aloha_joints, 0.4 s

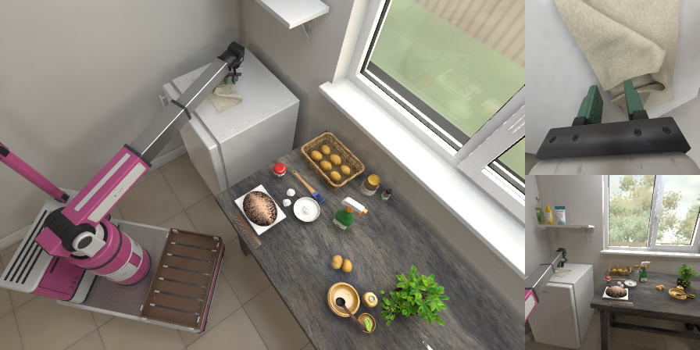R joints -64 98 266 291 10 -112 125, 367 952 53, -24 -15 -96, -81 -51 28, 36. Camera 771 -252 1200, -9 49 -87, 98 18 0
[-1.121, 1.718, 0.266, 0.291, 0.167, -1.955, 2.181, 0.38]

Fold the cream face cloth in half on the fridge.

[-1.133, 1.739, 0.270, 0.294, 0.164, -1.941, 2.265, 0.38]
